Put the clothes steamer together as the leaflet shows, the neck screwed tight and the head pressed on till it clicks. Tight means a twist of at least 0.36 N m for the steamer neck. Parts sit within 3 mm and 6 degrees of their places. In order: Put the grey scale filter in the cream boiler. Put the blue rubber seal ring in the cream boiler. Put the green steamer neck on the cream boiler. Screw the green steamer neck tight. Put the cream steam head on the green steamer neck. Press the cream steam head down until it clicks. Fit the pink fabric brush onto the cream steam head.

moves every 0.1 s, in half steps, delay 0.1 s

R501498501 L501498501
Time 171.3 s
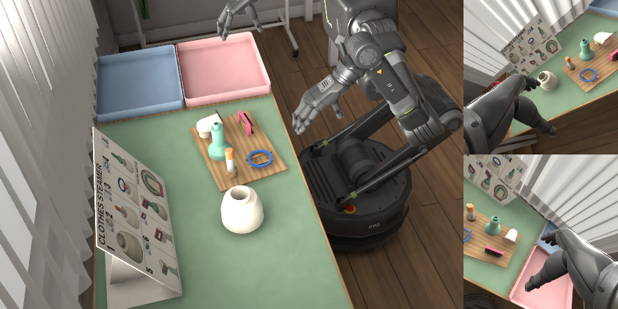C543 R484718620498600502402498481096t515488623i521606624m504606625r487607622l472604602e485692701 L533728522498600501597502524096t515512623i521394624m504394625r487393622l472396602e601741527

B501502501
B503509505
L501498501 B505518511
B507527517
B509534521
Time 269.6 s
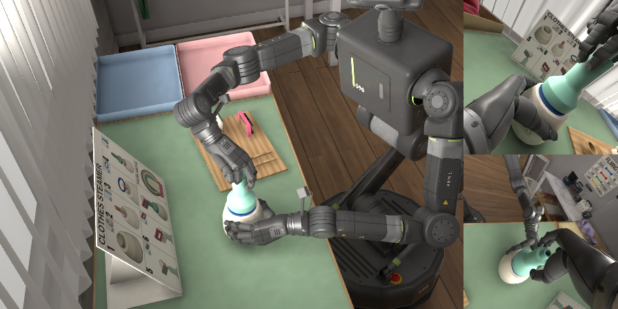C543 R481749494501600496578497438052t515513624i524580625m507580625r490540566l479540560e485717575 L479781491432524569571501570096t516518620i522402626m504399626r488397622l472402606e606788478

Rt500506500i500495500m500495500
Rt500510500
Rt500505500i500495500m500495500
Rt500504500i500495500m500495500
Rt500503500i500495500m500495500
Ri500498499m500498499
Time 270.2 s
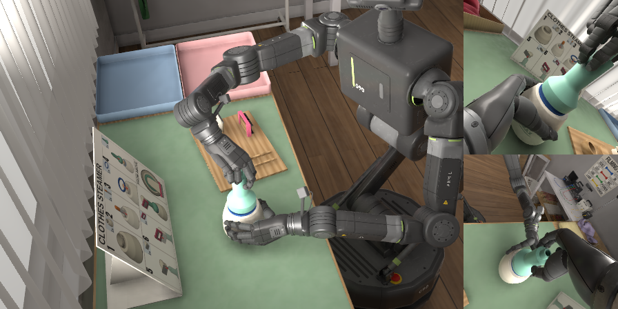C543 R481749494500600496578498438040t515520624i524575625m506574626r490540566l479540560e485717575 L479781491432524569571501570096t516517620i522402626m504399626r488397622l472402606e606788478

Rt501515496i499493498m500493497r500500498l500500498
Rt502526492i498488497m499488495r500500497
Rt503528491i498485497m499486495r500500497l501500497
Rt503528490i498483496m499483494r500500497
Rt503528491m500483495r500500497l501501498
Rt502524493i499485497m500486496r500500497l500500498
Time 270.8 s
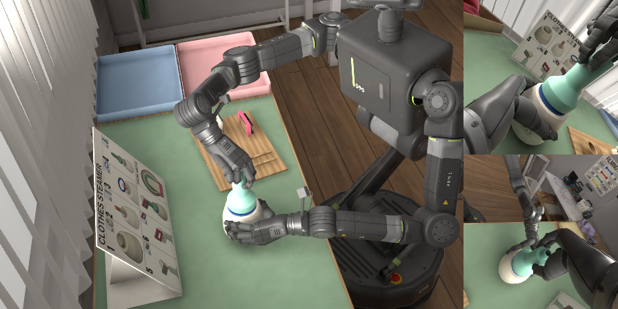C543 R481749494500600496578498438033t515525624i524572625m506572625r490540563l479540557e485717575 L479781491432524569571501570096t516517620i522402626m504399626r488397622l472402606e606788478

R500496503500506500500t501515496i499490498m500490497r500500497l500500498
R500498503500516500500i499491499m500492498l500500498e490496518
R500498503500526500500t501513497i498493499r500501497l500501498
R500498503499536501500t501512497m500493498l500501498
R500498503500548500500t502511498l500501498
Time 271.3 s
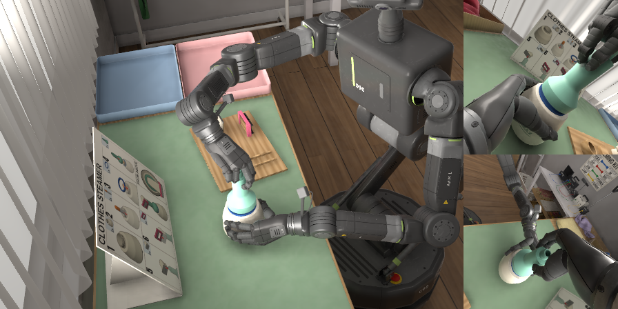C543 R481749494500600497572498430034t514524624i524572625m506572625r490540559l479540553e483717578 L479781491432524569571501570096t516517620i522402626m504399626r488397622l472402606e606788478

R499498501500558500500t502510498i499494499m500493498r500501499
R499498501500566500500l500501499
R500498503500572500500r500501499e482478553
R500498503500578500500t501511498r499501499
R500498503500582500500
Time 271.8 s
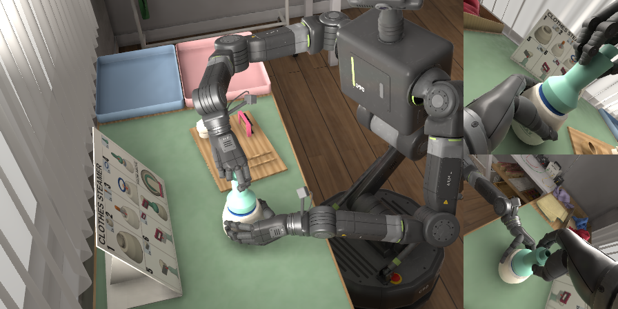C543 R481749493498600497529498404034t515523624i524572625m507572625r490542557l478542551e477716591 L479781491432524569571501570096t516517620i522402626m504399626r488397622l472402606e606788478

R500498503499586501500
R500498503499590501500
R499498501500592500500e513452485
R499500501500594500500
R500500503500594500500
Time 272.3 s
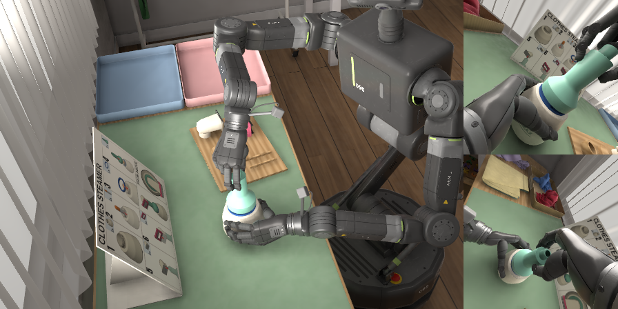C543 R480749492497600499463498407034t515523624i524572625m507572625r490542556l478542551e478705594 L479781491432524569571501570096t516517620i522402626m504399626r488397622l472402606e606788478

R500500503500594500500e533466439
R500500503500592500500
R500500503500590500500
R500500503500584500500m499495499r500501500
R500500503500580500500e541498433
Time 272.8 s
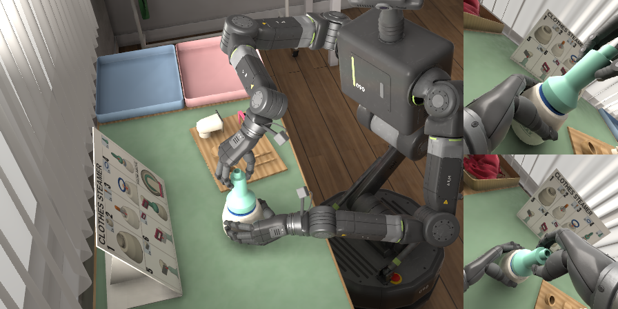C543 R479749492497600501405498470034t515523624i524572625m507571625r490542556l478542551e485698580 L479781491432524569571501570096t517517620i522402626m504399626r488397622l472402606e606788478

R500500503500574500500
R498500504500570500500e535522441
R498500504500562500500t501511498i499496499m500497499
R498500504501552499500t501510498
R500500503501542499500
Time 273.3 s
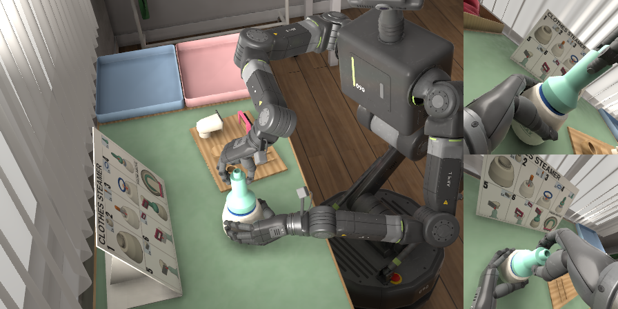C543 R478749492499600502404498528034t515522624i524571625m506571625r490543556l478542551e495701565 L479781491432524569571501570096t517517620i522402626m504399626r488397622l472402606e606788478

R500500503500534500500t501511498 Lt497486502m500509500
R500500503500522500500t502514497m500496499
R498500504500510500500t502515497i500496499
hold
hold
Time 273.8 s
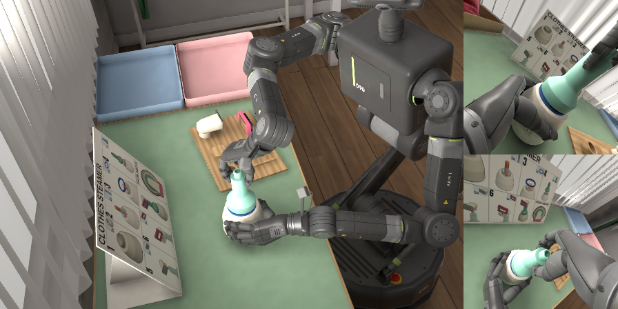C543 R477749492500600503417498556034t514522624i524571625m506570625r490543556l478542551e500703559 L479781491432524569571501570096t516517620i522401626m505398626r488397622l472402606e606788478

Rt502511498i499497499m500497499
Rt501504500i500499500m500499500
Rt500499500i500501500m500501500
Rt500499500i500502500m500502500
Rt500499500i500503500m500503500
Rt500499500i500503500m500503500
Rt500497499i500506500m500506500r500499501l500499501
Rt501495499i500506500m500507500r500498504l500500503
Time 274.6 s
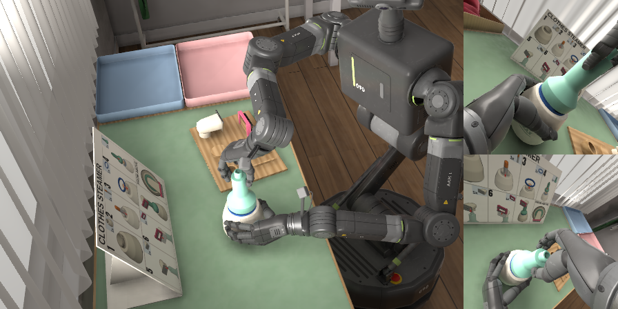C543 R477749493500600503417498556042t514517625i524574625m506574625r490543556l478542551e500703559 L479781491432524569571501570096t516517620i522401626m505398626r488397622l472402606e606788478

Rt502495499i500505500r500499503l500499504
Rt501497500r500499507l501498506
R501498501500498500500t501500500
R501498501500488500500t500501501l500500502
R501498501500476500500r500500502l500500502
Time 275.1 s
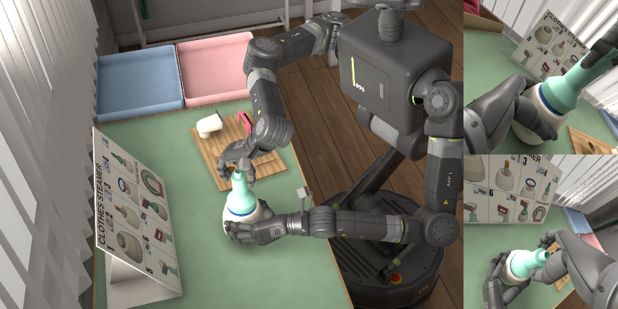C543 R477749493500600503416498555053t515513624i524580625m506580625r490541564l478540558e500703559 L479781491432524569571501570096t516517620i522401626m505398626r488397622l472402606e606788478

R500496503500462500500r500500502
R500496503500448500500
R500496503500434500500
R500498503499422499500l501499500e453488567
R500498503499412499500
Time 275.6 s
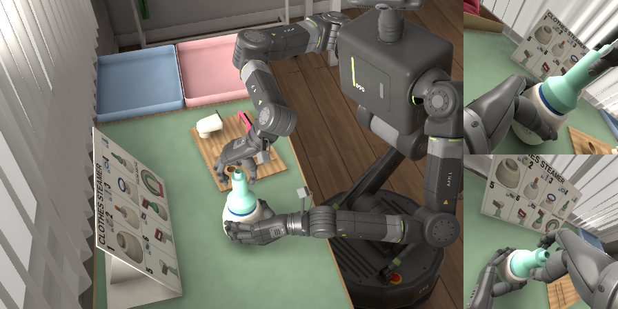C543 R478749492498600503401498514052t515513625i524580625m506580625r490541566l478540559e493701567 L479781491432524569571501570096t516517620i522401626m505398626r488397622l472402606e606788478

R500498503500406500500
R500498503500400500500e454512580
R500500503499394499500
R500498503499392499500
R500498503499394499500e472536557
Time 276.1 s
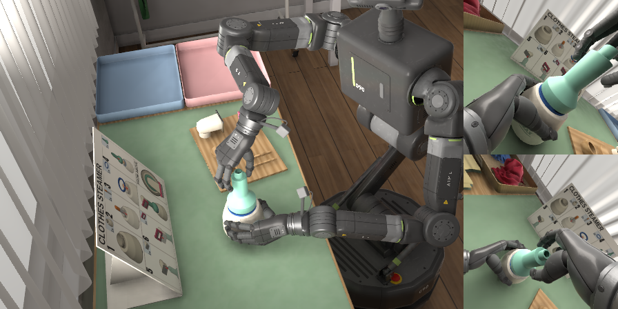C543 R479749492497600501426498433052t515513625i524580625m506580625r490540566l479539559e481702587 L479781491432524569571501570096t516517620i522401626m505398626r488397622l472402606e606788478

R501498501497398500500
R500498500499404499500
R500498500499406499500
R499498499499406499500
R500498500500408500500
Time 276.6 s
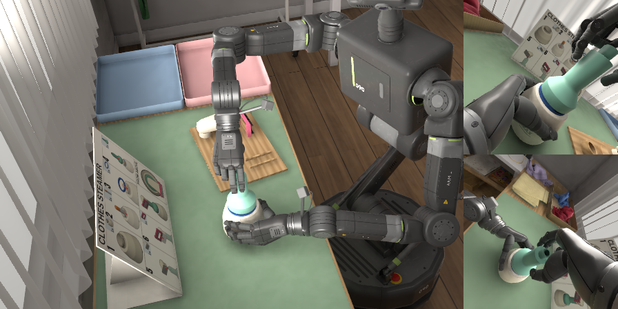C543 R480749493497600498503498400052t515513625i524580625m506580625r490540566l479539559e476712595 L479781491432524569571501570096t516517620i522401626m505398626r488397622l472402606e606788478

R501498501500412500500
R501498501500420500500
R501500501500430500500e528498437
R503498500499444501500
R501498501499458501500
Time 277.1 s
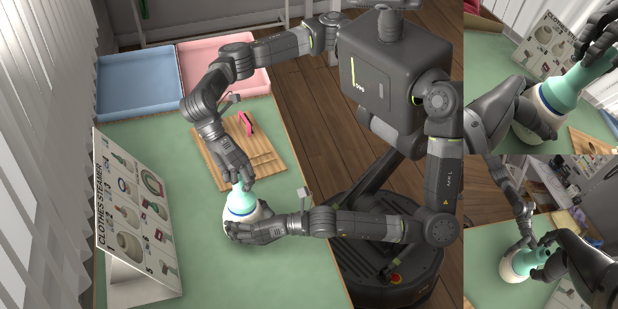C543 R481749494500600497567498426052t515513625i524580625m506580625r490540566l479539559e481718581 L479781491432524569571501570096t516517620i522402626m505398626r488397622l472402606e606788478

R501496501500474500500
R500498503500488500500
hold
hold
hold
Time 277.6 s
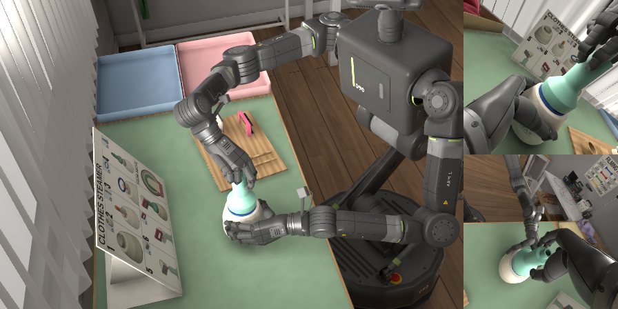C543 R481749494500600496578497437052t515513625i524580625m506580625r490540566l479539559e484717575 L479781491432524569571501570096t516517620i522402626m505398626r488397622l472402606e606789478

Rt500505500i500495500m500495500
Rm500490500
Rt500505500i500495500m500495500
R501498501t500505500i500496501m501500500
Rt500504500i500496501m500501500
Rt500504500i499501500
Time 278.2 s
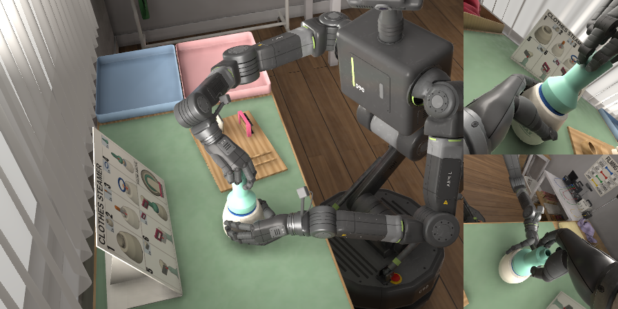C543 R481749494500600496578498437041t515519625i524575625m506575625r490540566l479539559e485717575 L479781491432524569571501570096t516517620i522402626m505398626r488397622l472402606e606788478

Rt500508498i499496499m499494499r500500499
Rt501520494i498489497m500488496r500500497l500500498
Rt502525492i499485497m500486495l501500497
Rt502517495i499489498m500490497r500500497
Rt502519495i499487498m500488497r500500497l501501497
hold
Rt502518495i498488497r500500497l500500498
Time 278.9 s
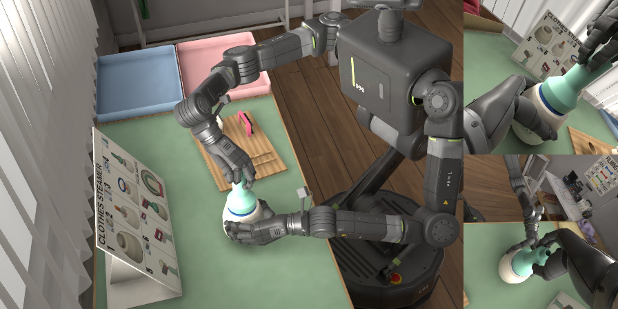C543 R481749494500600496578497437033t515525624i524573625m506573625r490540562l479539556e485717575 L479781491432524569571501570096t516517620i522402626m505398626r488397622l472402606e606788478

Ri498489497r500501497l500500498
R500498503500506500500
R500498503500514500500t501517496i499490498m499490497r500501497l500501498
R500498503500526500500t502516496l500501498
R500496503500538500500t502515496r500501498
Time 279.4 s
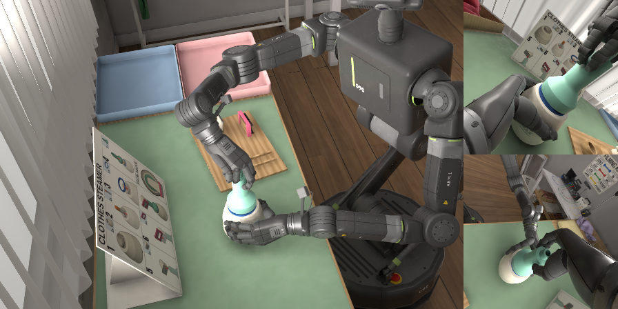C543 R481749494500600496575498434033t515525624i524572625m506573625r490541558l479540553e484717576 L479781491432524569571501570096t516517620i522402626m505398626r488397622l472402606e606788478

R500498503500548500500i498491498m500491497l500501499
R500498503500556500500r500501499e476494550
R500498503500564500500t502514497m500491498r499501499l500501499
R500498503500570500500
R500498503500578500500t502515496
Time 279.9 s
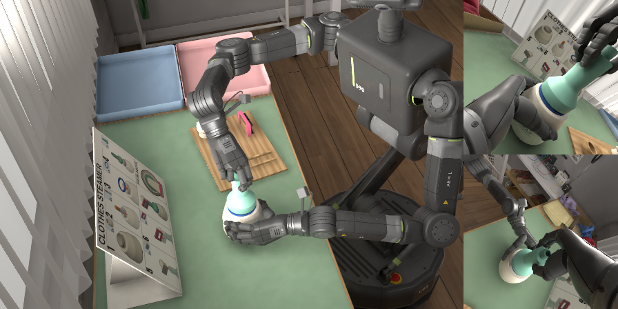C543 R481749493498600497541498409033t515525624i524572625m506573625r490542556l478541551e478717588 L479781491432524569571501570096t516517620i522401626m505398626r488397622l472402606e606788478

R500500503500582500500e494460534
R500500503499588501500
R500500503499590501500
R499500501500592500500
R499500501500594500500
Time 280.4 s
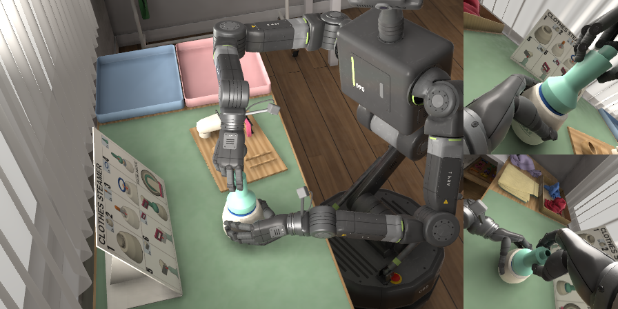C543 R480749492497600499471498404033t516524624i524572625m506572625r489543556l478542551e477708595 L479781491432524569571501570096t516517620i522401626m505398626r488397622l472402606e606788478

R499500501500592500500e524464452
R499500501500592500500
R497500503500592500500t501517496
R497500503500590500500e538484430
R500498503500586500500
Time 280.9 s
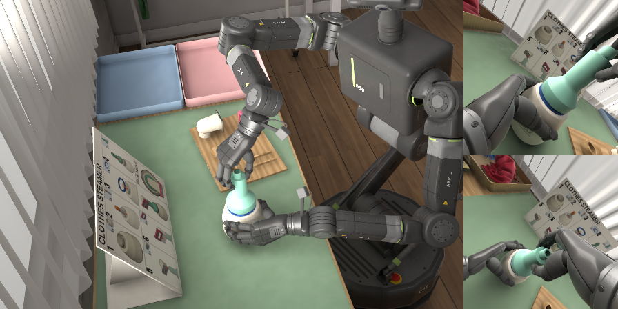C543 R479749491497600501411498455033t516523624i524572625m506571625r489543556l478542551e483700584 L479781491432524569571501570096t517517620i522401626m505398626r488397622l472402606e605789478

R500500503500582500500
R500500503500576500500
R500500503503570500500e544506439
R498500504501562499500t501516496i499493499m500494498
R498500504500554500500
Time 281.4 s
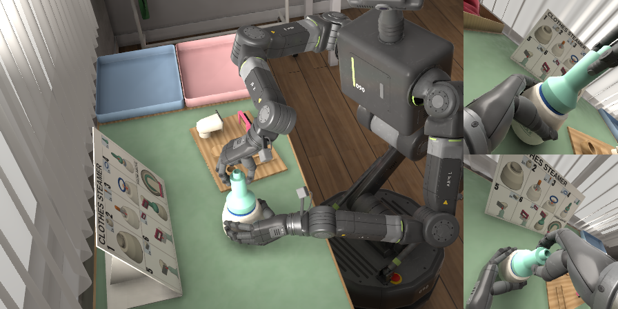C543 R478749492499600502402498522033t516523624i524571625m506571625r489543556l478542551e493700568 L479781491432524569571501570096t517517620i522401626m505398626r488397622l472402606e605788478

R500500506500544500500
R501500504500534500500
R501500504501522499500t501515497i499495499m500495499
hold
hold
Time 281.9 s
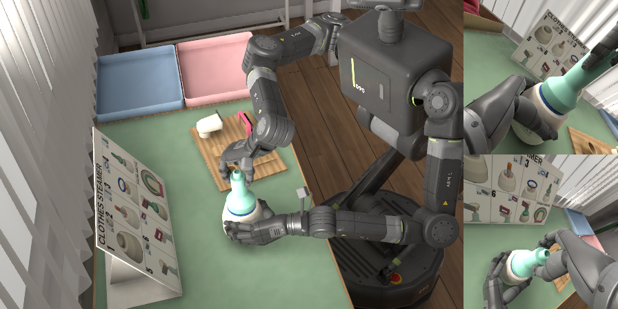C543 R477749492499600503416498554034t515522624i524571625m506571625r489543556l478542551e500702560 L479781491432524569571501570096t517517620i522401626m505398626r488397622l472402606e605789478

Rt501514497m500496498
Ri499496499
Rt501510498i499497499m500497499
Rt500503500i500499500m500499500
Rt500499500i500501500m500500501
Rt500499500m500501500
R498500504499500499500t500500499i500503500m500503500
Rt500500499i500503500m500504500
Rt500497500i500506500m500507500r500499502l500499501
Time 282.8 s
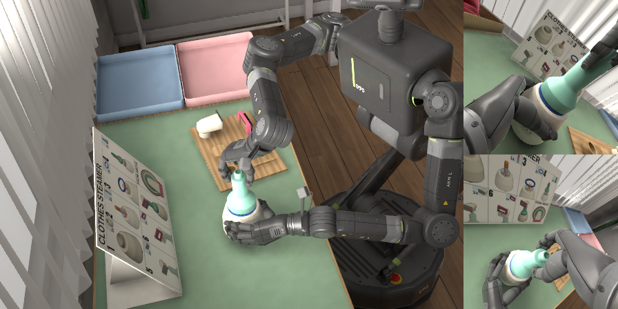C543 R477749493499600503417498556041t515517624i524573625m506573625r489543556l478542551e500702559 L479781491432524569571501570096t516517620i522401626m505398626r488397622l472402606e606789478

Rt500495500i500507500m500507500r501497503
Rr500498506l500499504
Rt500498500r500499504l501498505
R501498501500498500500r500500503l501499506
R503498500500490500500t500501500r500500502
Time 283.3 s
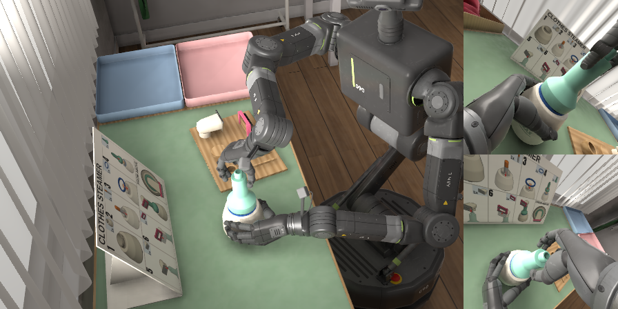C543 R477749493500600503417498555053t515512624i524580625m506580625r490540561l478539555e500702560 L479781491432524569571501570096t516517620i522401626m505398626r488397622l472402606e606789478

R501498501500476500500r500500502l501500503
R500498503500460500500r500500502
R500496503500448500500r500500502e469482540
R501496501500434500500r500500502l500500501
R500496503500422500500r500500502
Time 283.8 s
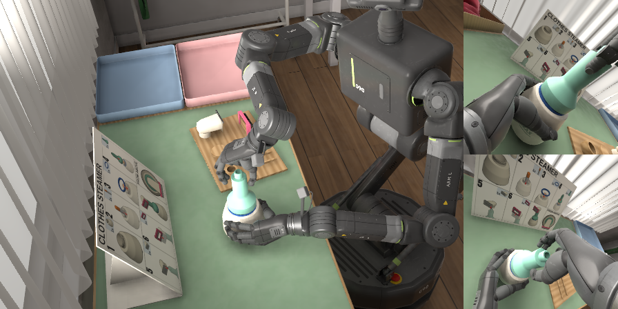C543 R477749492499600503404498527052t515513624i524580625m506580625r490540564l479539559e495700565 L479781491432524569571501570096t516517620i522401626m505398626r488397622l472402606e606789478

R500498503499412499500e450496575
R500498503499406499500
R500498503500400500500
R500500503500396500500e457522580
R501500501499392499500
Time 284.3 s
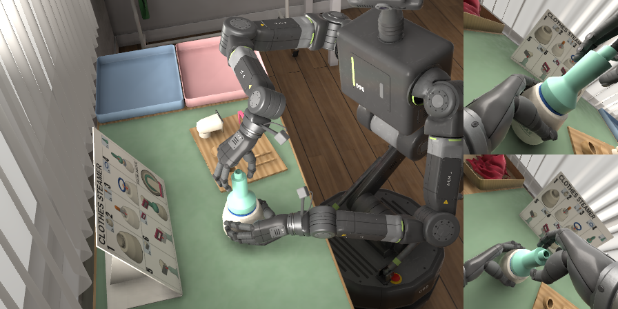C543 R479749491497600502414498449052t515513624i524580625m506580625r490540566l479539560e483700583 L479781491432524569571501570096t516517620i522401626m505398626r488397622l472402606e606788478

R501500501499394499500
R499498501499398499500e478544540
R499496501499402499500
R500498500499406499500
R500498500499406499500
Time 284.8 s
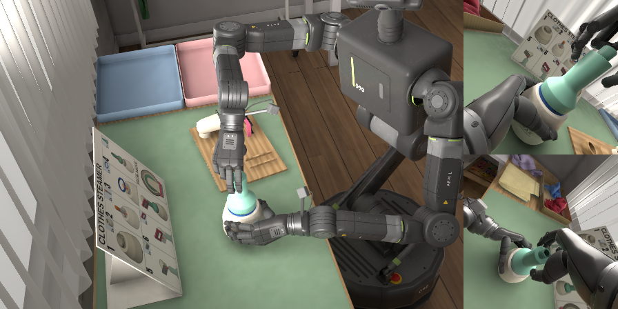C543 R480749492497600499487499401052t515513624i524580625m506580625r490540566l479539560e477709595 L479781491432524569571501570096t516517620i522401626m505398626r488397622l472402606e606789478

R500500500499408499500
R501498501499412501500e517524445
R501500501499420501500
R501498501500430500500
R503500503500444500500
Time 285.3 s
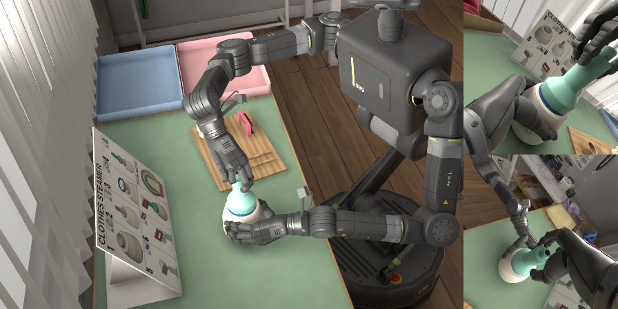C543 R481749494499600496559498419052t515513624i524580625m506580625r490540566l479539560e479717585 L479781491432524569571501570096t516517620i522401626m505398626r488397622l472402606e606788478

R501496501500458500500
R501496501500474500500
hold
hold
hold
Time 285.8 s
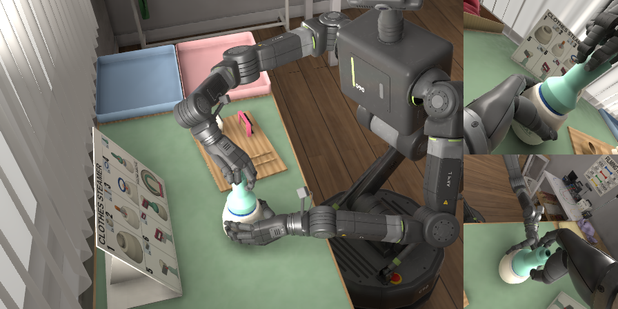C543 R481749494501600496578497437052t515513624i524580625m506580625r490540566l479539560e485717575 L479781491432524569571501570096t516517620i522401626m505398626r488397622l472402606e606788478

Rt500506500i500495500m500495500
Rt500510500
Rt500505500i500495500m500495500
Rt500503500i500495500m500495500
Rt500503500i500495500m500495500
Ri499500500m500500499
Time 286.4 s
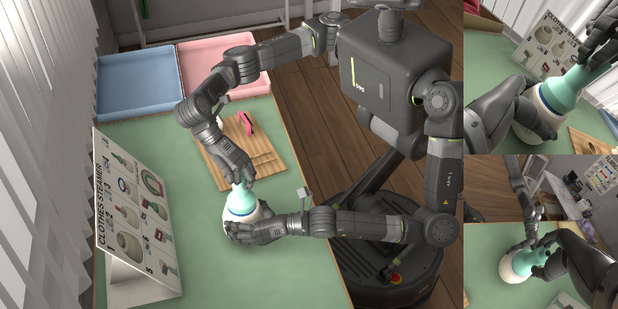C543 R481749494500600496578497437039t515520624i524574625m506574626r490540566l479539560e485717575 L479781491432524569571501570096t516517620i522401626m505398626r488397622l472402606e606788478

Ri499498500m500498499 Lt498486503m498510501r501508502
Rt501513497i499492498m500492497r500501498l500500498
Rt503526492i499485497m499485496r500500497
Rt504533488i498481495m499482494r500500497l501500497 Lr500507501
Rt503530489i498483495r500500497
Rt503529490i498482496r500500497l501501497
Rt502525492i498485497m500485496r500500497
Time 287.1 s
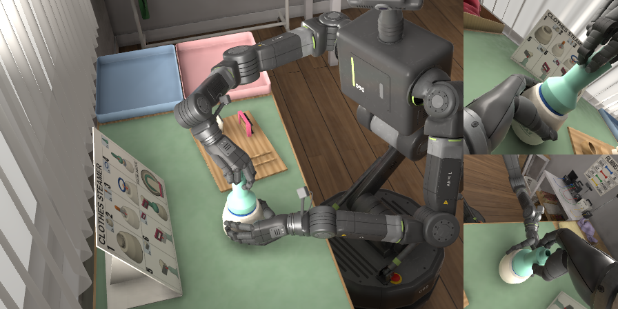C543 R481749494500600497578497437032t515525624i524572625m506572625r490540562l479539557e485717575 L479781491432524569571501570096t516517620i522402626m504398626r488397622l472402606e606788478

Rt502521493i498487497m500487496r500500497l500500498
R500498503499504501500t501516496i498489498m500489497r500501497l500500498 L501502501
R500498503499514501500t501511498i499492499m501492498l500500498
R500498503500526500500t500509499i499493499m501494499r500501498l500501498e482498531
R498498504500538500500t501507499i499495499m500495499r500501498l500501498
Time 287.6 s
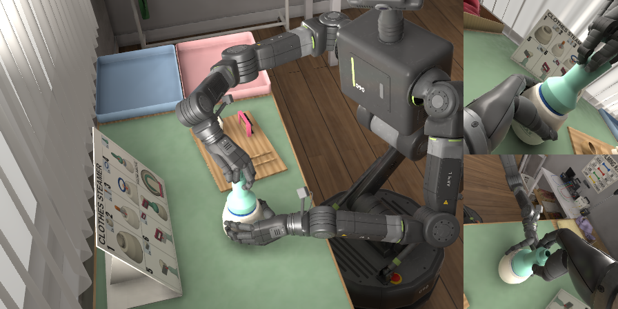C543 R481749494500600496574497432034t514524624i524572626m506572625r490541558l479540553e484717577 L479781491432524569571501570096t516517620i522402626m504398626r488397622l472402606e606788478

R498498504500548500500t502505499i499496499m500495499
R498500504500558500500t502503499i499497499m500496499r499501500l500501500
R500500503500566500500r499501501l500500501
R500500503500570500500t502506499i499496500m500495499r500500502
R500500503500574500500t502512498i498493499m499493498r500500501e489470544
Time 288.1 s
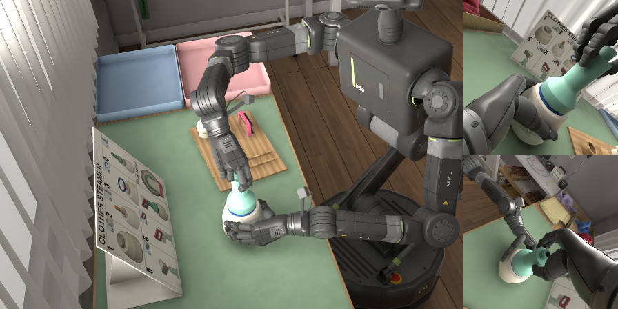C543 R481749493498600497535498406035t514523624i524572625m507573626r490542557l478541552e478717588 L479781491432524569571501570096t516517620i522402626m504398626r488397622l472402606e606789478

R500500503500578500500t503518496i498490498m499490497
R500500503499578499500r500501498l501500499
R499502501499576499500t502514496i499491498m500491497l500501499
R497500503500574500500t502512497i499492498m500492498e509458495
R499500501500570500500t501511497i499493498m500493498
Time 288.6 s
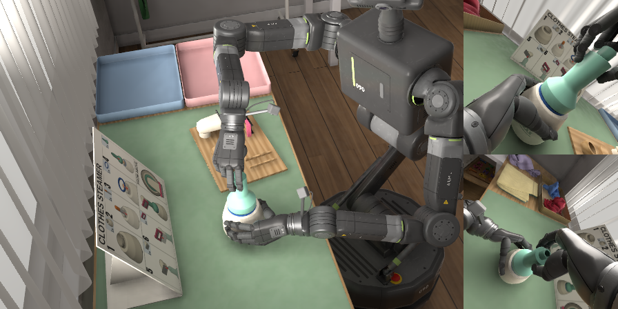C543 R481749492497600498477498403033t516524624i524572626m506572625r490543557l478541552e477708595 L479781491432524569571501570096t516517621i522402626m504398626r488397622l472402606e606788478

R499500501500562500500t501513497
R500500503500554500500t501515497i499492499m499493498
R499500501500546500500t501519495i499491498m499491497
R499500501501536501500t501520495i498490498
R499500501501522501500t501519495i498491498
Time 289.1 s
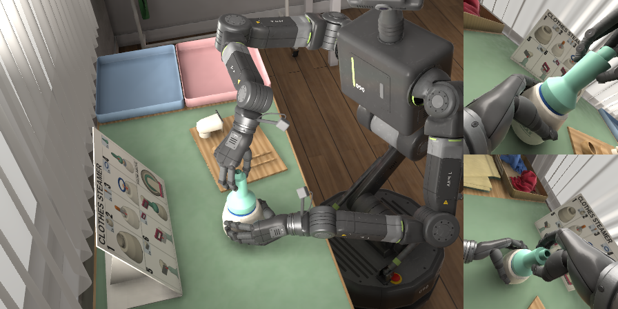C543 R479749491497600500430498429033t515523624i524571625m506571625r490543556l478542551e480701591 L479781491432524569571501570096t516517621i522401626m504398626r488397622l472402606e606788478

R500500503500510500500t501518496m500492498
hold
Lm500510500
Rt501516497i499492499m500493498l501500499
R499500501500502500500t501515497i499493499
R499500501500514500500t501514497m500494498e506492492
R498500504500526500500t501512497i499495498m500495498
